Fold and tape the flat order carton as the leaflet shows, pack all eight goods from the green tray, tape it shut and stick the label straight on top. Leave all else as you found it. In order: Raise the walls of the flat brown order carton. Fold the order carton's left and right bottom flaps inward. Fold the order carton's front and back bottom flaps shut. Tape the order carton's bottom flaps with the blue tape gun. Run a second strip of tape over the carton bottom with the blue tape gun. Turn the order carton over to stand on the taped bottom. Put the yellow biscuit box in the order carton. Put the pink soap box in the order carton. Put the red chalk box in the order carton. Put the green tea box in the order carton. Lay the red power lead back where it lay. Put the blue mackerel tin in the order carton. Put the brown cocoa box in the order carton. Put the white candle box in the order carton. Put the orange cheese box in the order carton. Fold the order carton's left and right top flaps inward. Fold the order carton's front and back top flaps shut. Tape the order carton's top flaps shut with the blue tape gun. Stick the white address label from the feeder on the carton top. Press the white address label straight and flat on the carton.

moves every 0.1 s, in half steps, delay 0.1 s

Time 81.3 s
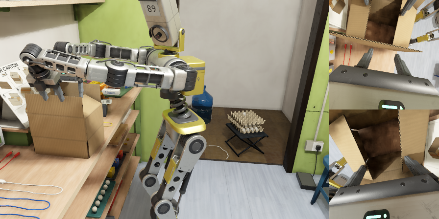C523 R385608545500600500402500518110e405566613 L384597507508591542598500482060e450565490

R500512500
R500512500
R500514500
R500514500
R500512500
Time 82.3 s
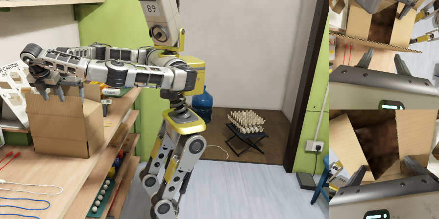C523 R385614545500600500402500518110e405570614 L384597507508591542598500482060e450565490

R500514500
R500512500 L499500502
R500512500 L501500503
R500514500 L501500503
R500514500
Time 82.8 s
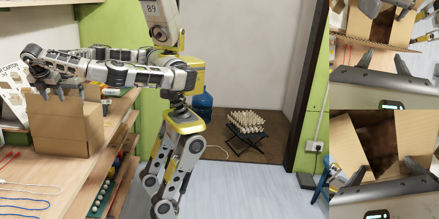C523 R385617545500600500402500518110e404571614 L384597507508591542598500482060e450565490

R500512500 L501502503
R501512498
R501512498 L501500503
L500498504
L499500509502500501500
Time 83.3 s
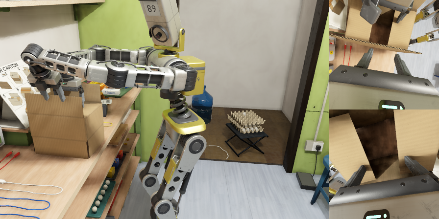C523 R385620545499600500402499518110e404573614 L384597508508591542598500482060e450565489

L502502513503500499500
L503502511504500498500
L503502511505500499500
L502504513507500500500
L500504512
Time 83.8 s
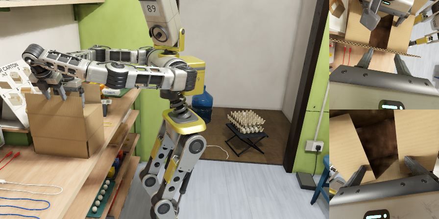C523 R385620545499600500402499518110e404573614 L385597511508589545598500483060e451567488

L500504512504500500500
L502504513505500499500
L502504513505500499500
L501506514507502500500
L502506513507502500500
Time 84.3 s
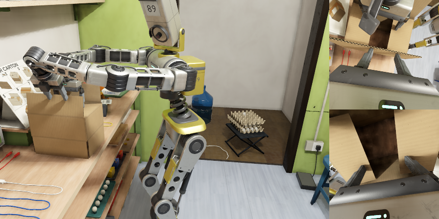C523 R385620545499600500402499518110e404573614 L385598514508587548599500483060e451568487

L504506514505500499500
L504506514505500499500
L502508513505502499500
R499502497 L502508513505502499500
L503510515505502499500
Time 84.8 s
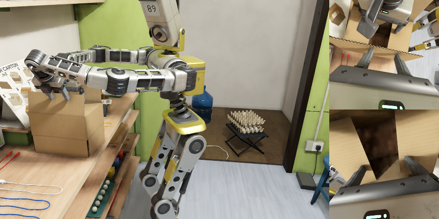C523 R385620545500600501402499518110e404573614 L386600516509584553599500483060e451571485

L503510515508502498500
L502510513
L502512513505502499500
L502514513505502499500
L502516513505500496500
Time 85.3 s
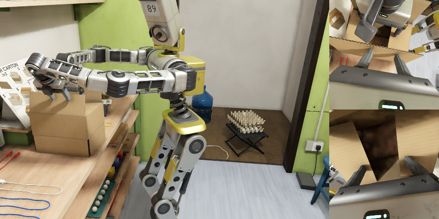C523 R385620545500600500402499518110e404573614 L386601519509581558599501483060e451573485

L502516513505500496500
L502514513504502498500e500504500
Re500494500 L503514511504502498500
L503514511504502498500
L503516511505502496500
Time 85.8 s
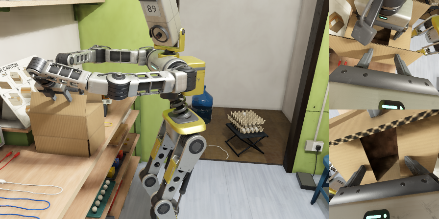C523 R385620545500600500402499518110e404572614 L387603522510578562599501483060e452575483

L503518511505502496500
L503518511
L502518508502500497500
L502518508502500497500
L502520508502500497500
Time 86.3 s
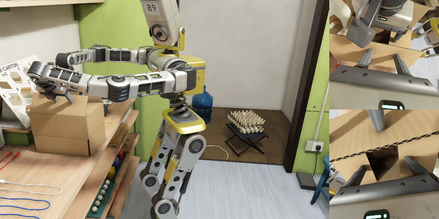C523 R385620545499600500402499518110e404572614 L387605524511574566599501483060e452578483

L502520508502502497500
L501520505
L501520505499500497500
L501520505499500497500
L502522504499500497500
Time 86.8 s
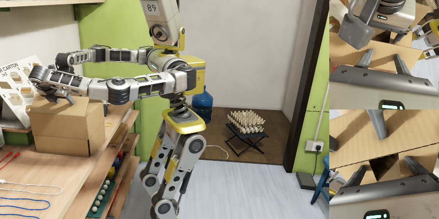C523 R385620545499600500402499518110e404572614 L387607526511573568599501483060e452580483

L502524504
L501524503499500497500
L499524502
L500524500499500497500
L500524500
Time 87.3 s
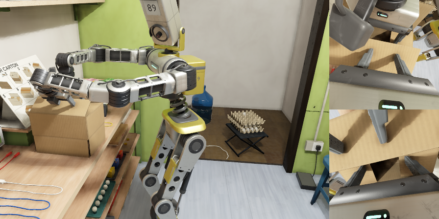C523 R385620545499600500402499518110e404572614 L388610527512571569598501482060e452582483

L500524500499500497500
L500524500
L499522497
L500518496498498499500
hold
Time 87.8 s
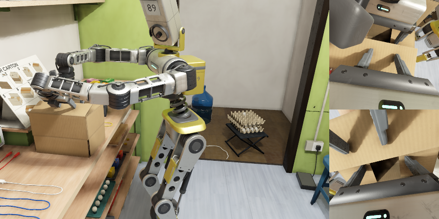C523 R385620544499600500402499518110e404572614 L388613528512571570598501482060e452583483

L500512496498500499500
hold
hold
R501488503503500499470 L500512496
R501474503 L500514496
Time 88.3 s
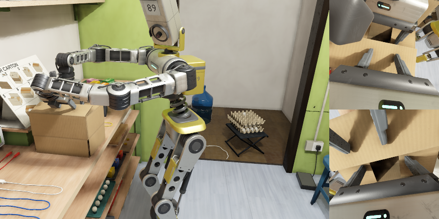C523 R385620544499600500402499518110e404572614 L388613528512570570598501483060e453584483

R500462500 L500514496
R500456500 L499514497
R499452502 L499516497
R498450503498500499500
R496440507496500500500 L499514497
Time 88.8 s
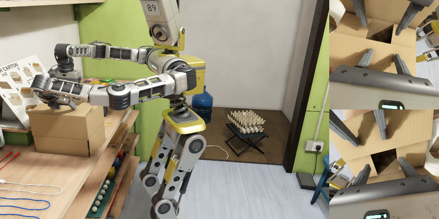C523 R385609545499600500402499518080e405567613 L388615528512570570598500483060e453584483

R497434512495500501500 L499514497
R498434520489500503500e502468533
R499442525483500502500
R498460531480500502500
R498480536477500503500
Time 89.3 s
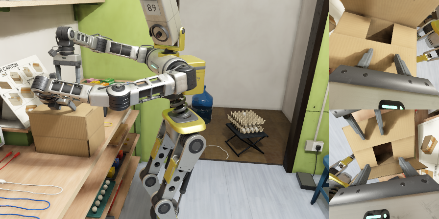C523 R385591551497599488402499518080e405560624 L388615528512570570598500483060e452585483

R499492541472500505500
R499494546469500505500
R496496546467500504500
R496498544467500504500
R497500537470500504500
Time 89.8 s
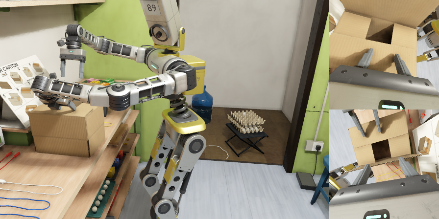C523 R385589562493592462402499518080e406566644 L388615528512570570598500483060e452585483

R496502530473500503500
R497516521476500502500
R497532517479500504500
R495540513482500503500
R497536510486500501500
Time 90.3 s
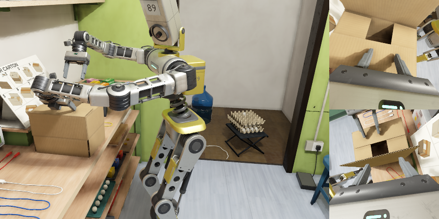C523 R384595569489580441402500518080e414578665 L388615528512570570598500483060e452585483

R497522505491500499500
hold
hold
hold
R499500497
R498500492499498502500
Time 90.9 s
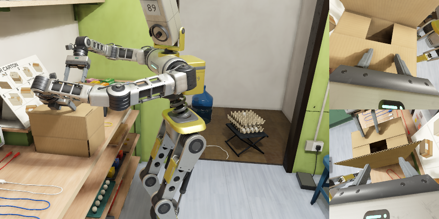C523 R384597570489577437402501518080e415580667 L388615528512570570598500483060e452585483

R497502489
R497502489 L498510499
R498500487e495492493 Le500504500
R496500486
R495500488 L499512497
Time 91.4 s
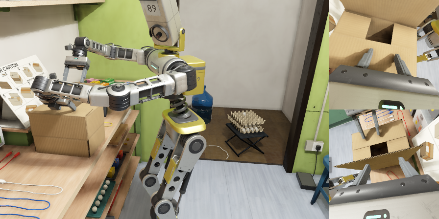C523 R383597567489577437401500517080e414579665 L388615528512570570598500482060e452585483

R497500489
R497500489
R498502487497500501500
R498504487
R497504489
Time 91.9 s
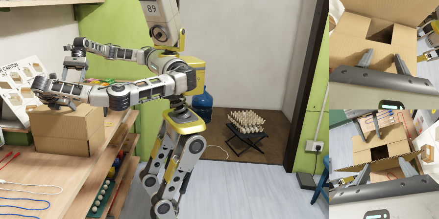C523 R383598564489576436401500517080e413579663 L388615528512570570598500482060e452585483

R495502488497500501500
R496504486
R496504486
R496506486498500499500
R495508488497500501500
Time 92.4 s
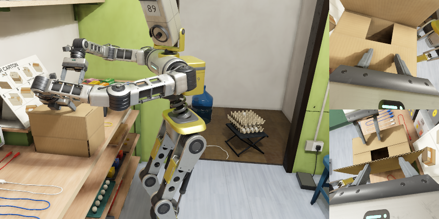C523 R382598561489575435401500517080e412580661 L388615528512570570598500482060e452585483

R497508489
R497508489
R496510486498500499500
R496512486
R496512486499502502500
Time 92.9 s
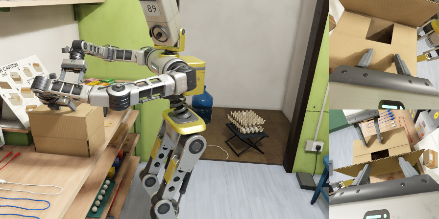C523 R382599558489573433401501516080e411581660 L388615527512570570598500482060e452585483

R496514486499502502500
R495514488
R497514489499500502500
R497514489
R495516488
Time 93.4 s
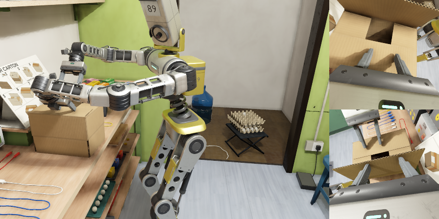C523 R381600556489572431401500516080e411582658 L388615527512571570598500482060e452585483

R495516488500502500500
R497516489499502502500
R497516489
R495516488500500500500
R495516488500500500500
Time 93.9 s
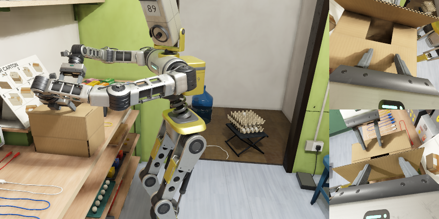C523 R381602553489570430401500516080e410584657 L388615527512571570598500482060e452585483

R496516491
R496518491499502502500
R496518491
R497518494499500502500
R497518494
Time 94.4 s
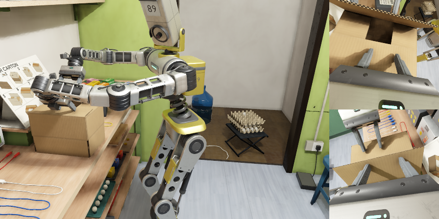C523 R381604550488568428401500516080e410585656 L388615528512570570598500482060e452585483

R497518494
R495520493501502503500
R497522494499502502500
R497522494499500502500
R496522495
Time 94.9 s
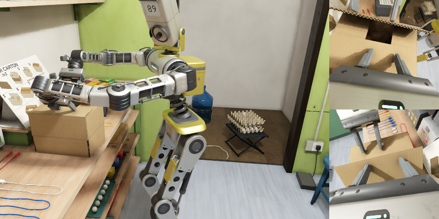C523 R380606549488566426401501517080e410587656 L388615528512570570598500483060e452585483

R496522495501500503500
R498522496499500502500
R497522498
R497522498501500503500
R497522498
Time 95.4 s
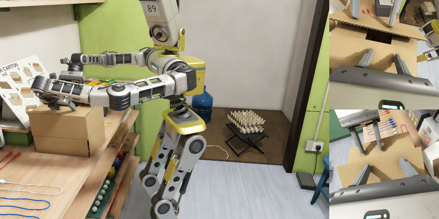C523 R380609547488564424401500516080e410589656 L388615528512570570598500483060e452585483

R497522498500500500500
R497524498500500500500
R497522501499500502500
R497520501
R497522501502500501500
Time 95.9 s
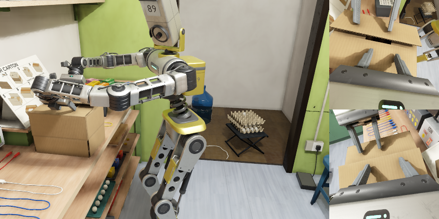C523 R380612546487562422401500516080e411591656 L388615528512570570598500483060e452585483

R497520501502500501500 L499512497
hold
R497510501502500501500
R497510501
hold
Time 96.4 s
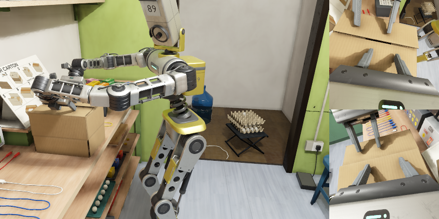C523 R380614546487561422401500517080e411592656 L388615528512570570598500483060e452585483

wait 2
R496508502503502499460 L499512497496500500500
R496508502503502499460 L499512497493500500500
R495508501500500500460 L499512497491500499500
R495510501497500501468 L499512497490500501500
R491510504497500501500 L499512497487500502500
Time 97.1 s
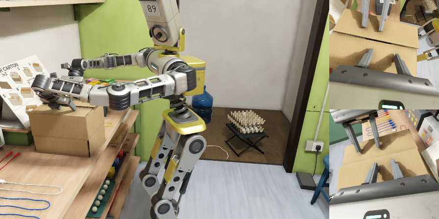C523 R379614546487561422401500517029e411592656 L388616528512572568598500482060e452584483

R489510503497500501500 L499512497486500504500
R487510502496500500500 L498512499485504505500
R487510502496500500500 L498512499484506507500
R485510503495500501500 L500510500485510510500
R484510504495500501500 L500510500484512512500
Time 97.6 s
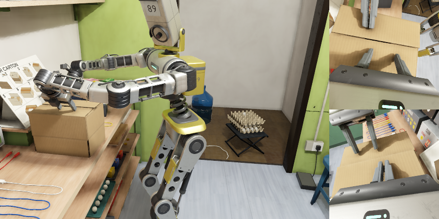C523 R376614547486556418401500517006e412595658 L388616528510581558598503479060e452582483

R484510504496500500500 L499510502484516512500
R484510504496502500500 L498510503485518514500
R486512504496502500500e504502505 L498510503486520517500
R487512502496500500500 L500510504486524517500
R487512502496500500500 L500510504487526515500
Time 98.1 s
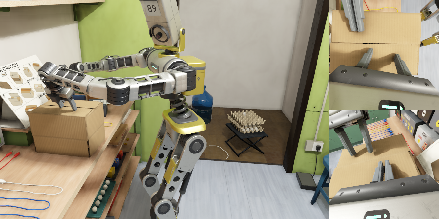C523 R373615548485550415402500517006e413596658 L389615530508589545592510463060e452579484

R490510501497500501500 L500510504488526516500
R492510502500500500500 L500510504490528517500
R494510503500500500500 L500510504492530518500
R495510501 L499508506495532520500
R497510501501500498500 L500508504498532520500e507500488
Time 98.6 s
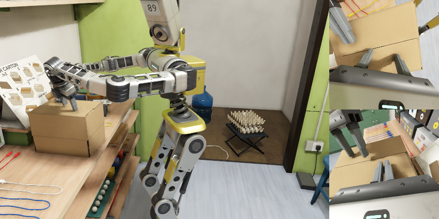C523 R371615548484547413401499517006e414597659 L390615532506594535577518439060e452577484

L501508505499532518500
L502508504501532519500
R497510501 L502508504502534520500
L502508504502534520500
L502508504502532520500
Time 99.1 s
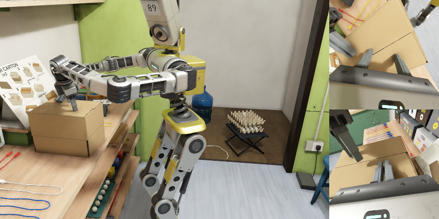C523 R371615548485547413402499517006e414597659 L392614533501594533555527421060e453578481

L502508504502532520500
L503510502502532517500
L503510502502530517500
L503510502501528519500e512504484
L503510502502528517500
